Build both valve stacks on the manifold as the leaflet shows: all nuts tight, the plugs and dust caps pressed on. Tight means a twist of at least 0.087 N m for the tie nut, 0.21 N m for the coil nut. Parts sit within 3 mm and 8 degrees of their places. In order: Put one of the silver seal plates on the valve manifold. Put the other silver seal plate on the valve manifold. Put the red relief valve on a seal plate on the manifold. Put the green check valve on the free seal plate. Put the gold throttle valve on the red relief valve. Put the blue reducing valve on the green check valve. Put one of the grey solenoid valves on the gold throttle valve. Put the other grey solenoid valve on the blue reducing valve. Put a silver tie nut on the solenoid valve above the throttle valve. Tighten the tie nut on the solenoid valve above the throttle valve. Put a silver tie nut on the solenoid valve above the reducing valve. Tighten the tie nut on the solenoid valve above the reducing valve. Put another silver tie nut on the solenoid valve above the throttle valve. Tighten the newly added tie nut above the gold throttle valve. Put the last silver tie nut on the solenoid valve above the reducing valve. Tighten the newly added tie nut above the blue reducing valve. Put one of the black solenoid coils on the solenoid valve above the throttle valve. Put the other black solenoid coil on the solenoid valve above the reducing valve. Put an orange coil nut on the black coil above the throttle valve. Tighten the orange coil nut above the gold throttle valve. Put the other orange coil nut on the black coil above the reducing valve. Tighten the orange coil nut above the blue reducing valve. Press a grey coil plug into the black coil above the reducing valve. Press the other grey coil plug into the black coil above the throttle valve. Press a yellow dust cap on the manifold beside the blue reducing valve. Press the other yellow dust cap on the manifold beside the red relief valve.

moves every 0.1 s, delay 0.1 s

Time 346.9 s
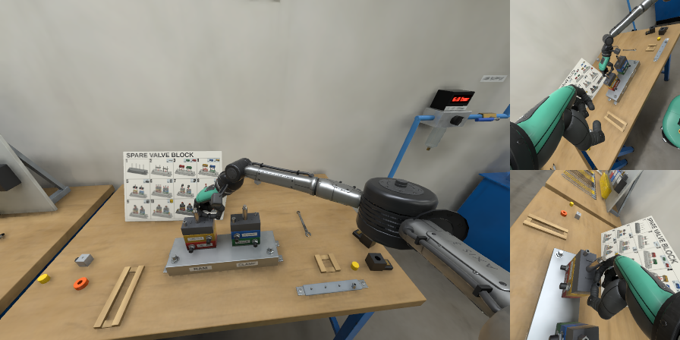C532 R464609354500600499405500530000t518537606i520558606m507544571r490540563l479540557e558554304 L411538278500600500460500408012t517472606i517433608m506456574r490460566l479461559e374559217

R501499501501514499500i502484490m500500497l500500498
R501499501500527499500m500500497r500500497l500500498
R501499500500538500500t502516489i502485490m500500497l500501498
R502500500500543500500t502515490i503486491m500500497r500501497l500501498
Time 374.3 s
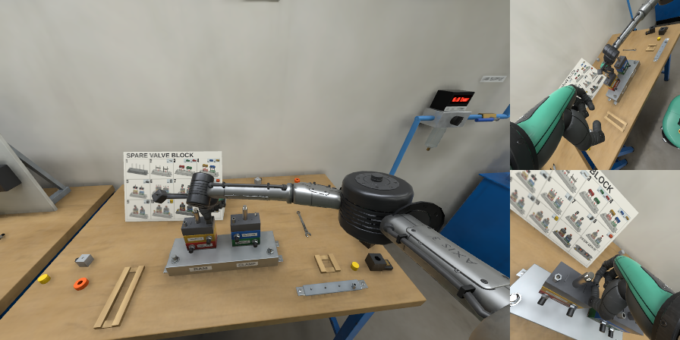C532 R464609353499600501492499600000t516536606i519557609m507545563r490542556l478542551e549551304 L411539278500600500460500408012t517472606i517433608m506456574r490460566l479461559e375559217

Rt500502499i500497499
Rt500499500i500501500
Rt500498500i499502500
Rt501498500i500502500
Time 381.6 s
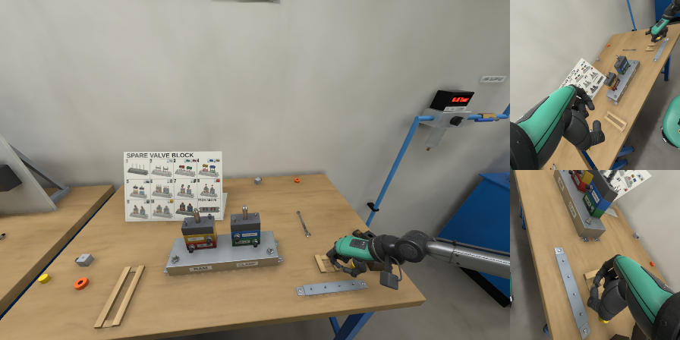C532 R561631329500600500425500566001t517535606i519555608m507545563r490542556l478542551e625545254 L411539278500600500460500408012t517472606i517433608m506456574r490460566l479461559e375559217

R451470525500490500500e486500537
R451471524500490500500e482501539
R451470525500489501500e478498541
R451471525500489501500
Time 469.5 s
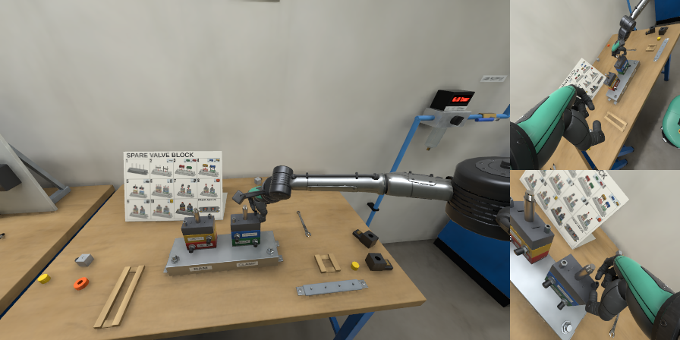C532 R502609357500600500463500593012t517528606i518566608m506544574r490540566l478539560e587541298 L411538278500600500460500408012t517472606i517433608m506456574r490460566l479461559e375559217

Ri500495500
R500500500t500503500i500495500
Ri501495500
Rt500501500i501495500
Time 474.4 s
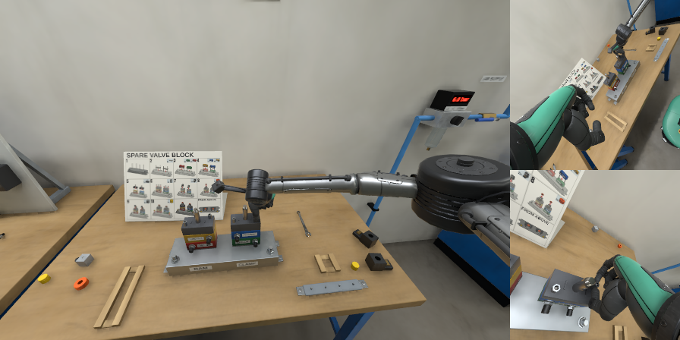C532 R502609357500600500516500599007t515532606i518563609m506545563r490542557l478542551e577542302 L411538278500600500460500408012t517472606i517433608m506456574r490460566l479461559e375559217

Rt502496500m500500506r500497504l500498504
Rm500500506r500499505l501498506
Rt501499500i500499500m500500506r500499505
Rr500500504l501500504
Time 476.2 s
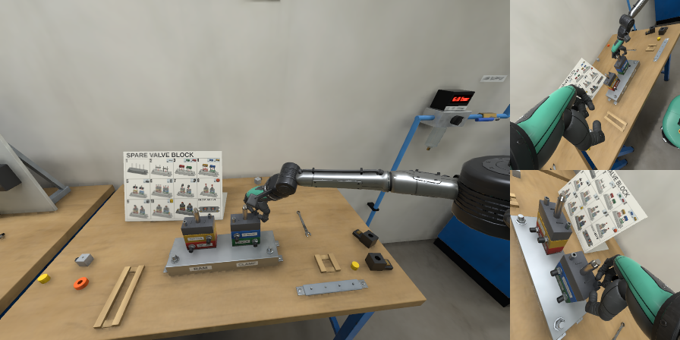C532 R502609357501600500425501567012t517528606i517566608m506544574r490540566l478539559e589541297 L411538278500600500460500408012t517472606i517433608m506456574r490460566l479461559e375559217

R499499501500472501500
R499500501500478501500
R500500500500485501500e495505502
R500500500500491500500
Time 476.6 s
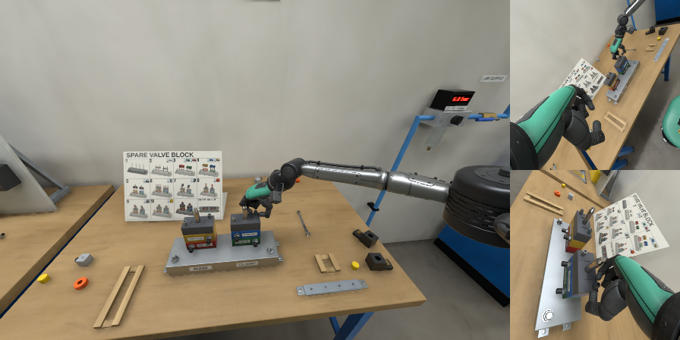C532 R501609357500600500406500534012t517528606i517566608m506544574r490540566l478539559e587545298 L411538278500600500460500408012t517472606i517433608m506456574r490460566l479461559e374559217

hold
hold
hold
R500499500500507501500
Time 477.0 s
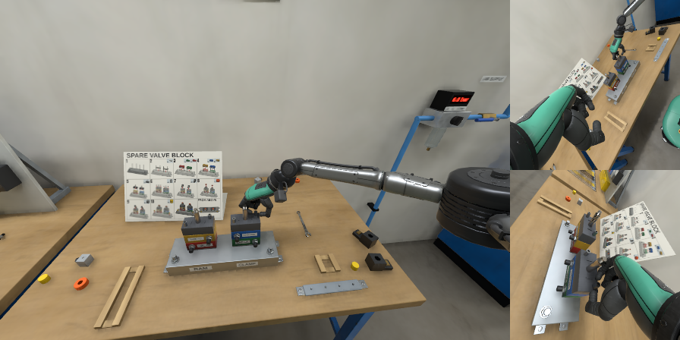C532 R501609357501600500404501529012t517528606i517566608m506544574r490540566l478539559e586545298 L411539278500600500460500408012t517472606i517433608m506456574r490460566l479461559e375559217

R501499500500515500500
R501500499500524500500
R501500499500531500500
R501499499500535500500e503493499
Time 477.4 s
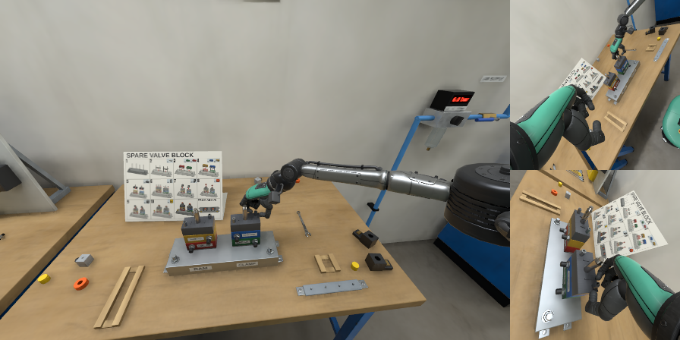C532 R502609357500600500415500553012t517528606i517566608m506544574r490540566l478539559e589541297 L411539278500600500460500408012t517472606i517433608m506456574r490460566l479461559e375559217

R500499499500537500500
R500499500501535500500
R500498501501529500500
R500499500500521500500
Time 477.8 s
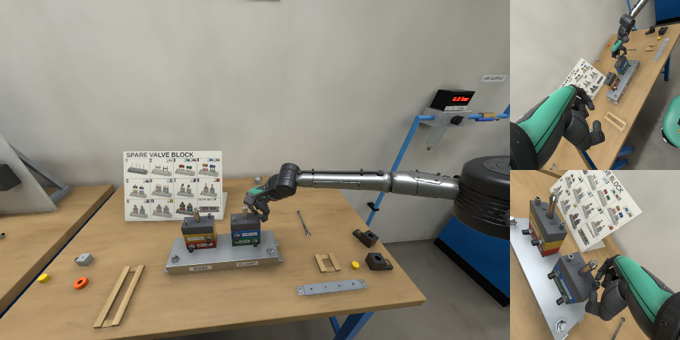C532 R502608357500600500450499587012t517528606i517566608m506544574r490540566l478539559e588540298 L411538278500600500460500408012t517472606i517433608m506456574r490460566l479461559e374559217

R500500500500513500500t500501500i500498500
R500500500500507499500t501505500i501495500
hold
R500500500500500500500t500504500i500495500
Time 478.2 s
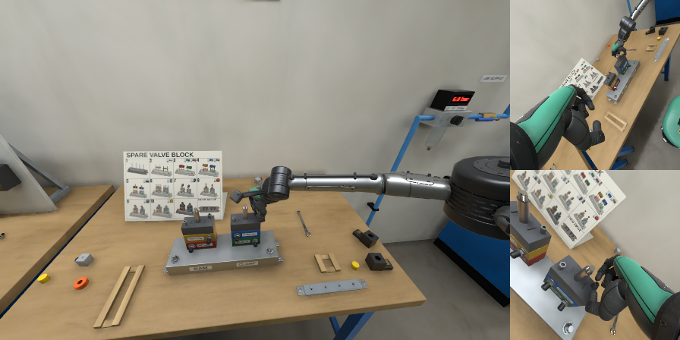C532 R502608357500600500466500594008t517530606i518563608m506544574r490540566l478539559e586541299 L411538278500600500460500408012t517472606i517433608m506456574r490460566l479461559e374559217

Ri500495500
Rt500501500i501495500
Rt500502500i501495500
Rt500503500i500500499
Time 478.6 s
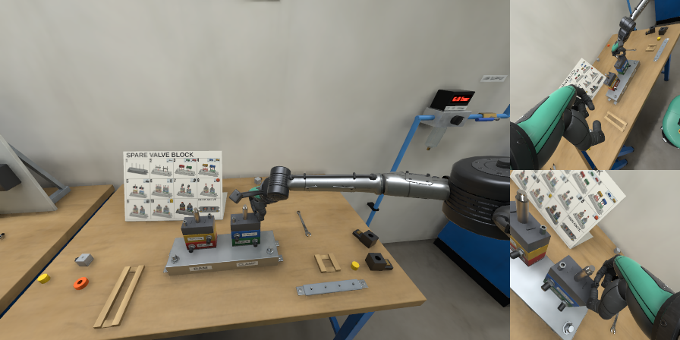C532 R502608357500600500466500594003t517533606i519558608m506544574r490540566l478539559e586541298 L411538278500600500460500408012t517472606i517433608m506456574r490460566l479461559e374559217

Rt500504500i500501499
hold
Rt501504497i501493497m500500499r500500499
Rt502511493i503485492m500500497r500500497l501501498
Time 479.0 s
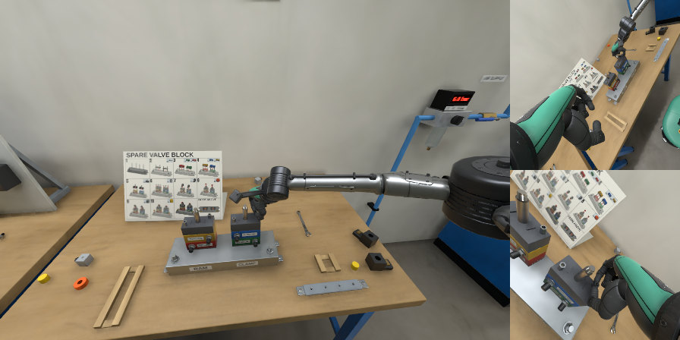C532 R502609357500600500466500594000t517536606i519559608m506544574r490540566l478539559e586541299 L411538278500600500460500408012t517472606i517433608m506456574r490460566l479461559e374559217

Rt502517488i504480487
Rt502517489m500500497r500500497l501501497
Rt502518489i504481488m500500497r500500497
Rm500500497l500500498
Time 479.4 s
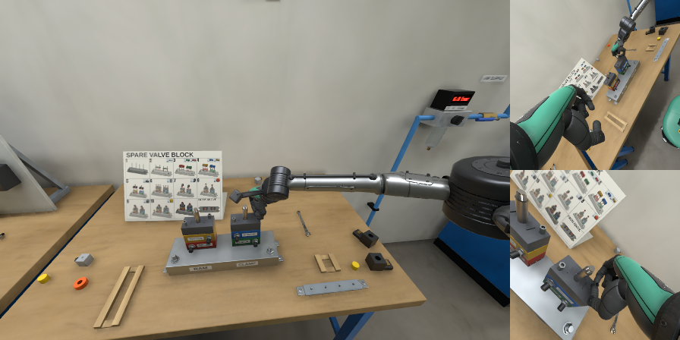C532 R502609357500600500466500594000t518537606i519557608m507544571r490540563l479540557e586541298 L411538278500600500460500408012t517472606i517433608m506456574r490460566l479461559e374559217

Ri504480487m500500497r500500497l500500498
hold
Rt502518488m500500497r500501497l500501498
hold
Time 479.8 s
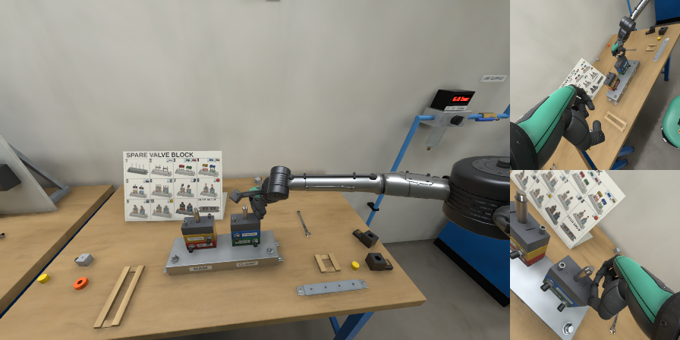C532 R502608358500600500466499594000t518536606i519557608m507544567r490540560l479540554e586541298 L411538278500600500460500408012t517472606i517433608m506456574r490460566l479461559e374559217

R500500498500506499500m500500497r500501498l500501498
R500500497500513499500
R500501497499517499500m500501498r500501498l500501498
R500501497499518500500
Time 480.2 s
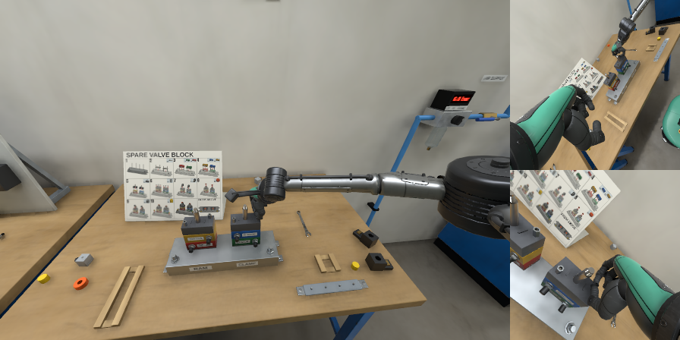C532 R502608357500600500480500598000t517537606i519557608m507544564r490541557l478541552e584541299 L411538278500600500460500408012t517472606i517433608m506456574r490460566l479461559e375559216

R500501497500518500500e487499505
R500501497500518500500r499501499
R500501497500518499500
R501501496499518499500
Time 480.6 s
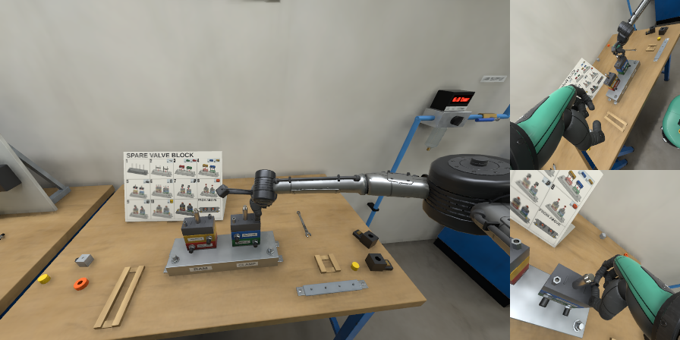C532 R502609357500600501505499600000t515537606i519557609m507545563r490542556l478542551e579542301 L411539278500600500460500408012t517472606i517433608m506456574r490460566l479461559e375559217

R501501497499513500500
hold
hold
R500499499500500500500
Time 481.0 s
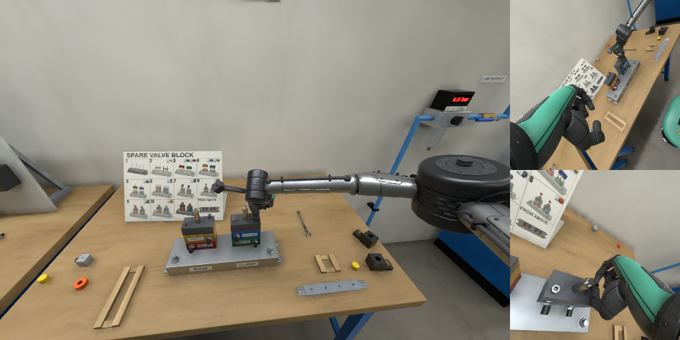C532 R502609357500600500516500599000t515537606i519557609m507545563r489542556l478542551e577542302 L411539278500600500460500408012t517472606i517433608m506456574r490460566l479461559e375559217

hold
hold
hold
R500499499500500500500
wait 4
Rt504511494i502488493
Rt500501500i500499500
Rt500499500i500501500
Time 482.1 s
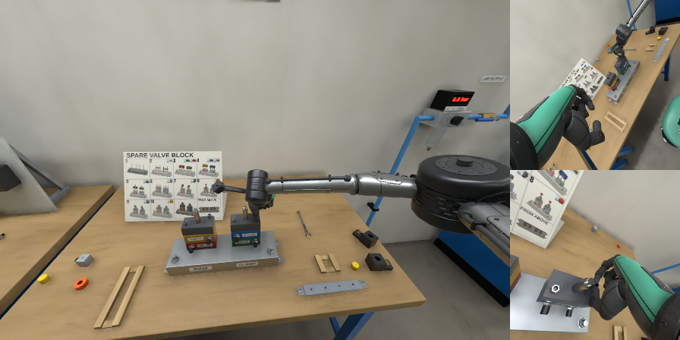C532 R502609357500600500516500599000t516537606i520557609m507545563r489542556l478542551e577542302 L411539278500600500460500408012t517472606i517433608m506456574r490460566l479461559e374559217

Rt499498500i498502500
R500500500t500497500i499502500
Rt500497501i499503500
Rt501492501i499508499m500499504r500498502l500499501
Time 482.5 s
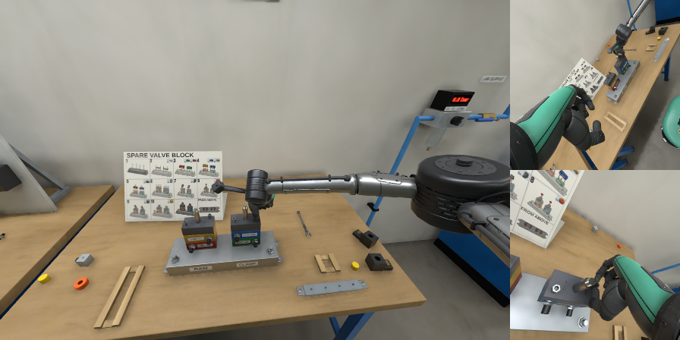C532 R502609357500600500516500599004t515534607i518560609m507545563r489542556l478542551e577542302 L411539278500600500460500408012t517472606i517433608m506456574r490460566l479461559e375559217

Rt502494501m500500506r500498506l501498505
Ri499504499m500500506r500499505l500499503
Rt502499499m500500506r500500503l501498505
Rm500499505r500500502l501499504
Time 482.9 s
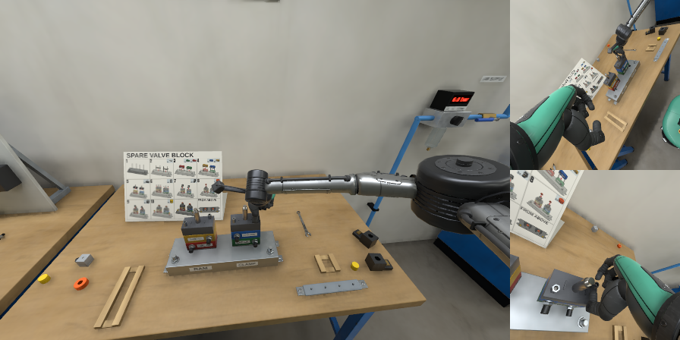C532 R502609357500600500516500599013t517528607i517566608m507544570r490541561l478540555e577542302 L411539278500600500460500408012t517472606i517433608m506456574r490460566l479461559e375559217

hold
Rr500500502
Rm500500501r500500502l500500502
Rr500500502
R500500499500498500500r500500502l500500501
R500501498500493499500r500500502
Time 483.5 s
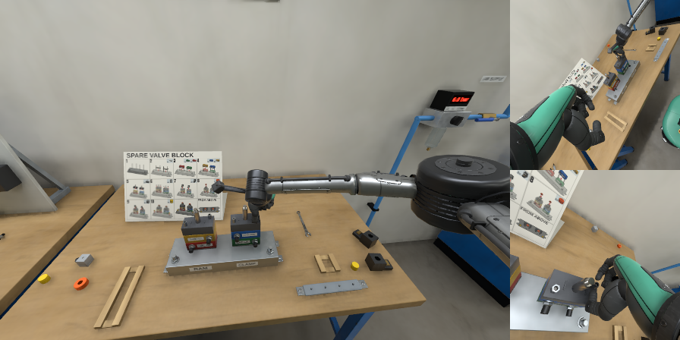C532 R502609357500600500516500599012t517528606i517566608m507544574r490540564l478539560e577542302 L411539278500600500460500408012t517472606i517433608m506456574r490460566l479461559e375559217

R500501498500486499500
R501500499499478500500
R501500500499475501500
R500499500500477501500
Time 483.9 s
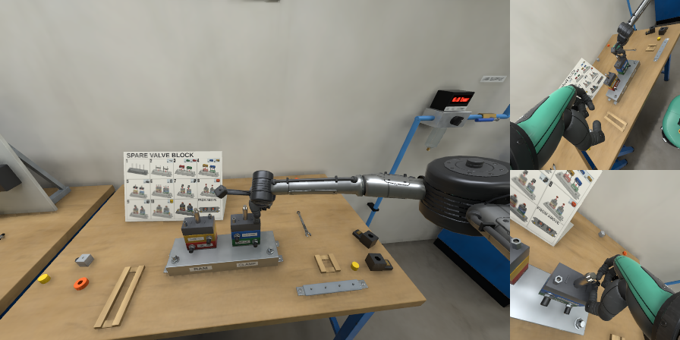C532 R502609357501600500492500600012t517528606i517566608m507544574r490540566l478539560e583542300 L411539278500600500460500408012t517472606i517433608m506456574r490460566l479461559e375559217

R500500499500481500500e512496495
R500499500500487500500
R500499500500493501500t500505500i501495500
hold
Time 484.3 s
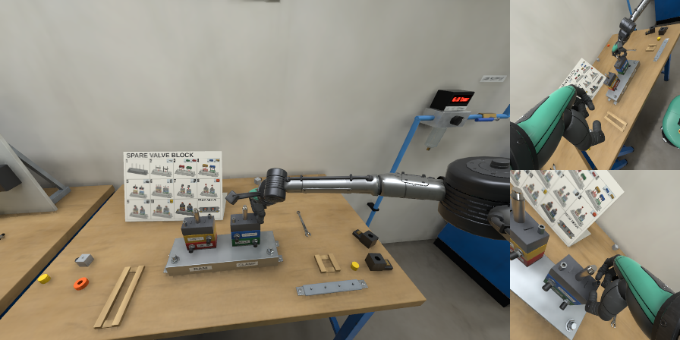C532 R502609357501600500468500595012t517528606i517566608m507544574r490540566l478539560e586541299 L411539278500600500460500408012t517472606i517433608m506456574r490460566l479461559e375559217

Ri501495500
R500500500500500500500i500494500
Rt500501500i500500499
Rt500501500
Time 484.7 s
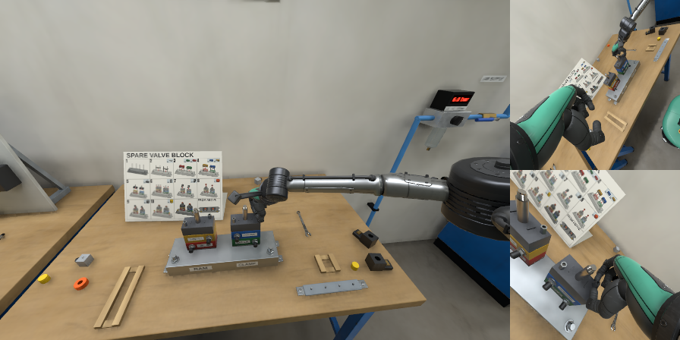C532 R502609357500600500467500595004t517533606i518561609m507544574r490540566l478539560e586541299 L411538278500600500460500408012t517472606i517433608m506456574r490460566l479461559e375559217

Rt500503500i500501499
Rt500503500
Rt500503500
Rt500502500
Rt500502500
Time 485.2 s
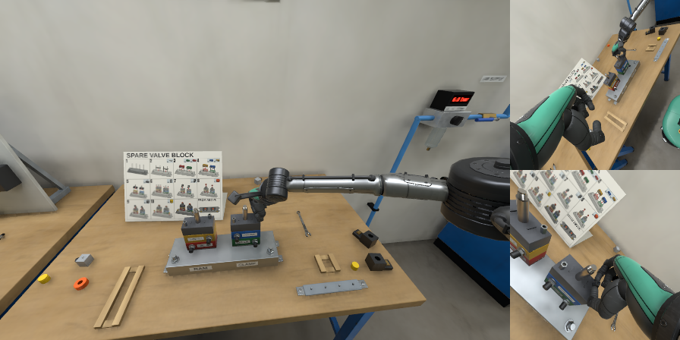C532 R502609357500600500467500595001t518537607i518562608m507544574r490540566l478539560e586541299 L411538278500600500460500408012t517472606i517433608m506456574r490460566l479461559e375559217

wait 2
Rt500501500
Rt500501500
hold
Rt500501500
hold
Rt500497500
Rt500504496i501493497m500500499r500500499l501500499
Rt502512491i503486492m500500497r500500497l501500497
Rt503518488i504481489
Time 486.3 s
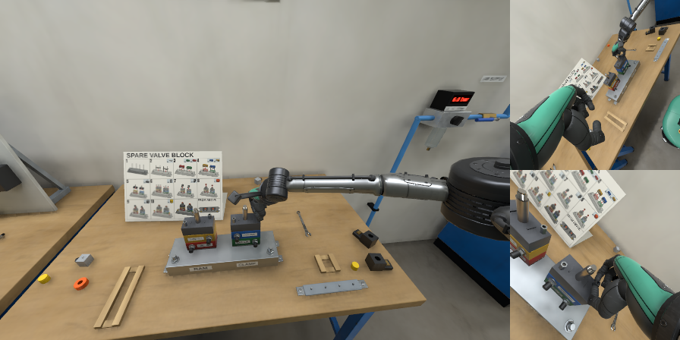C532 R502609357500600500468500595000t518539605i518560607m507544573r490540565l479539559e586541299 L411539278500600500460500408012t517472606i517433608m506456574r490460566l479461559e375559217

Rm500500497r500500497
Ri503482489m500500497r500500497l501500497
Rm500500497
Rm500500497r500500497
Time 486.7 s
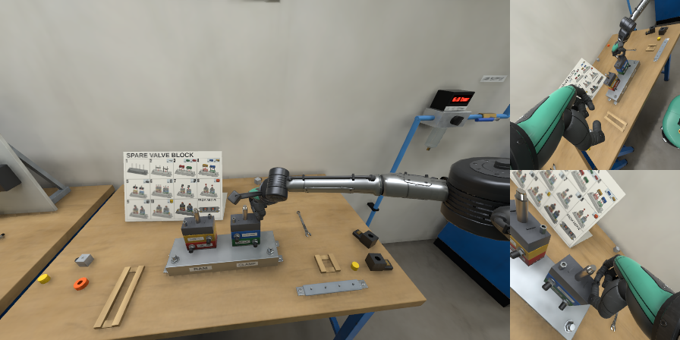C532 R502609357500600500468500595000t518539605i519560608m507544569r490540561l479539555e586541299 L411538278500600500460500408012t517472606i517433608m506456574r490460566l479461559e375559217

Rm500500497r500501497l500500498
hold
Rm500500497r500501497l500500498
hold
hold
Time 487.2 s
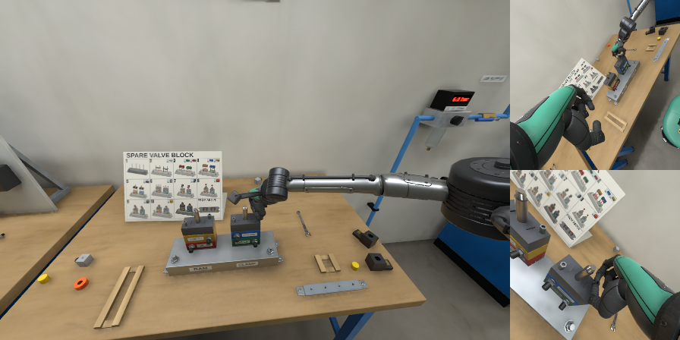C532 R502609357500600500468500595000t518539605i519560608m507544565r490541557l479539552e586541299 L411538278500600500460500408012t517472606i517433608m506456574r490460566l479461559e375559217

R499499500500506500500m500501498r500501499l500501499
R499498500500513500500
R499498500500518500500
R499498500500519500500r499501499l500501499
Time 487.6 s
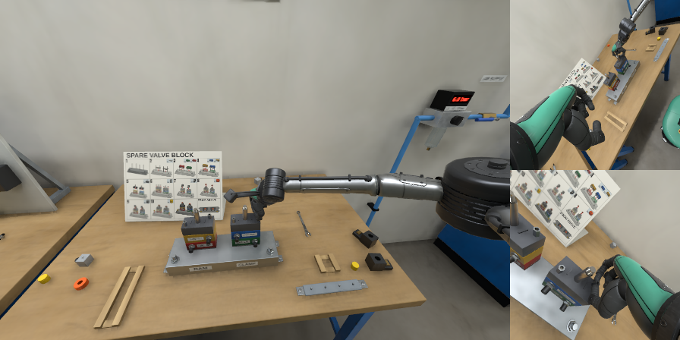C532 R502609357500600500483500598000t517539605i519560608m507545563r490542557l478540552e583542300 L411538278500600500460500408012t517472606i517433608m506456574r490460566l479461559e375559217

R500498500500519500500
R500498500500520500500e484498506
R500499500500520499500
R501499500500518499500
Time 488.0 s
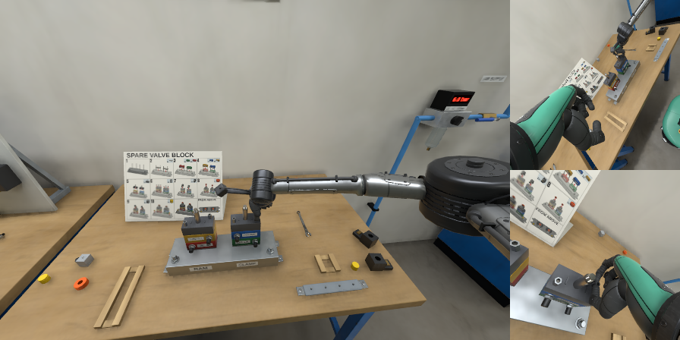C532 R502609357500600500510500599000t515539606i519560608m507545563r490542556l478541551e578542302 L411538278500600500460500408012t517472606i517433608m506456574r490460566l479461559e375559217

R501499500500512500500
hold
R501500500500499500500
hold
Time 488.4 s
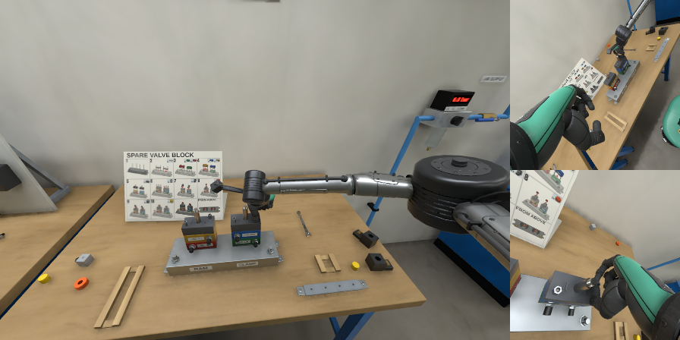C532 R502609357500600500520500598000t515539606i519560608m507545563r490542556l478541551e576542302 L411539278500600500460500408012t517472606i517433608m506456574r490460566l479461559e375559217

hold
hold
hold
Rt505513492i502487492
Rt501504498i500496498
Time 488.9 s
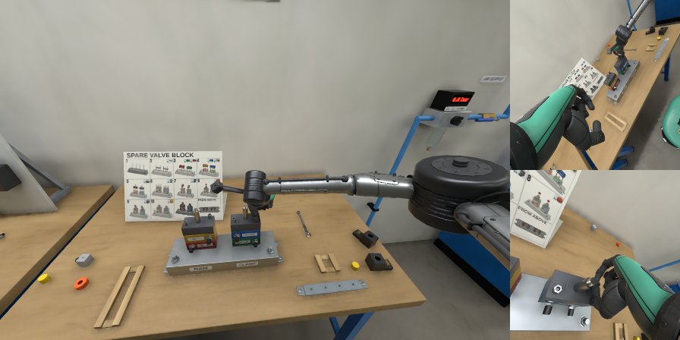C532 R502609357500600500519500598000t516539606i521560608m507545563r490542556l478541551e576542303 L411539278500600500460500408012t517472606i517433608m506456574r490460566l479461559e375559217

Rt499499500i499501500
Rt498498500i496503500
Rt500498500i499503500
Rt500497500i499503500
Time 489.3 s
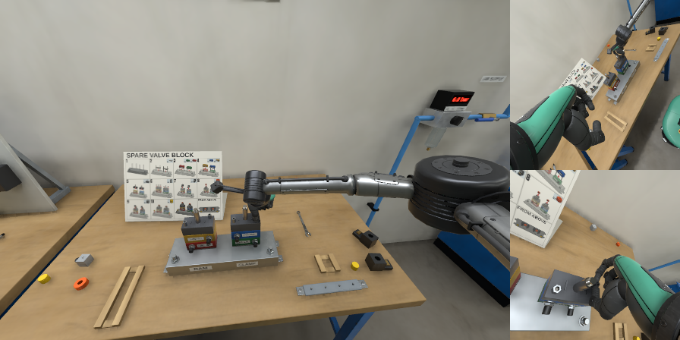C532 R502609357500600500519500598001t515537606i520562608m507545563r490542556l478541551e576542302 L411539278500600500460500408012t517472606i517433608m506456574r490460566l479461559e375559217

Rt500492500i499506500m500499502r500499502l500499501
Rt501492501i498504500m500499506r500499504l500499503
Rt502494502m500500507l501498506
Rt502497500i499500500m500500506r500499506
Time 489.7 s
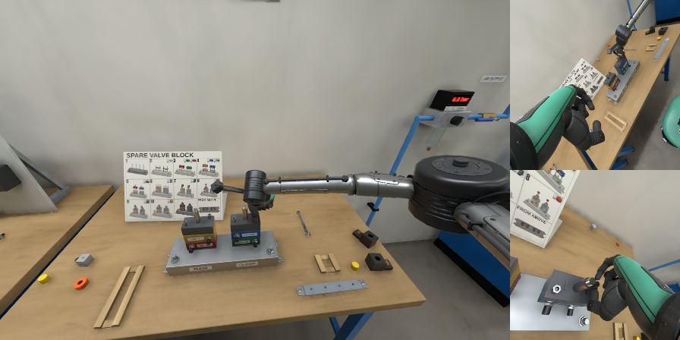C532 R502609357500600500519500598011t516529607i518566608m507544568r490541559l478540554e576542302 L411538278500600500460500408012t517472606i517433608m506456574r490460566l479461559e375559217

Rt501499500m499500506l501500503
Rr500500503l500501503
Rr500500502l500500502
Rm500500501r500500502
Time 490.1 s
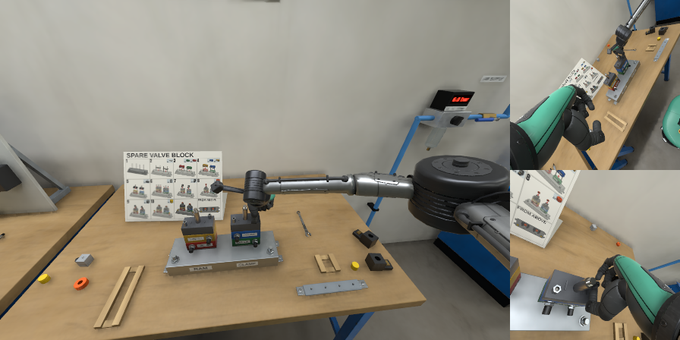C532 R502609357500600500519500598012t517528607i518566608m506544573r490541564l478540558e576542302 L411538278500600500460500408012t517472606i517433608m506456574r490460566l479461559e375559217

Rl501500501
R500497500r500500502l501500501
R500487500
R502476499500499500500t500497500i499503500
R512468497500494500500t500491501i499509500
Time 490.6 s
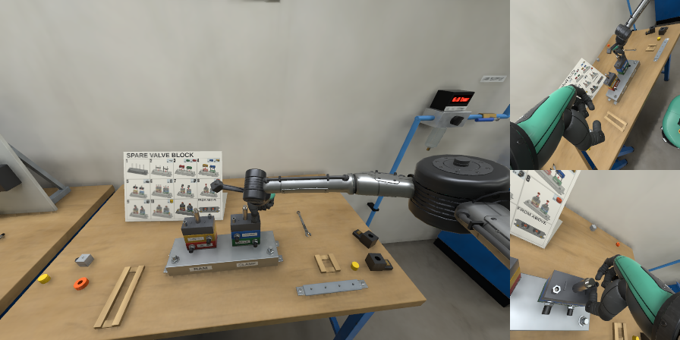C532 R502606357500600500519500598012t517528607i518566608m506543574r490541566l479539560e577541302 L411539278500600500460500408012t517472606i517433608m506456574r490460566l479461559e375559217

R525470495500488500500t499487503i498513503
R541488492499480500500t497486508i498515509e551492476
R553507490499474501500t498490508e561499465
R559517488499472501500t498494505e561505457
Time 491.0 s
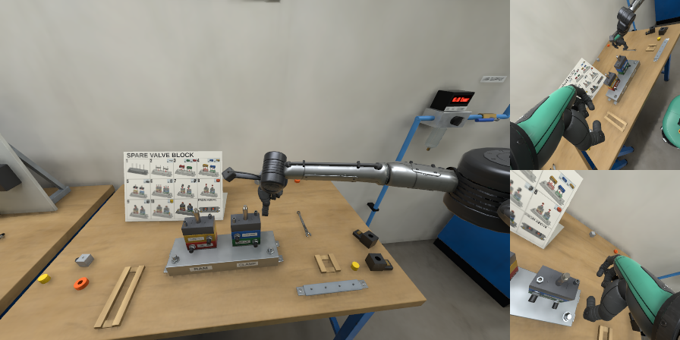C532 R514598354501600500497500600034t515514612i515582614m506544574r490541566l479539560e596537293 L411539278500600500460501408012t517472606i517433608m506456574r490460566l479461559e375560217

R559519488500471501500t500497502e555507452
R558517488500471501500t499499501
R557517488500472501500t500499501
R555517489500473500500
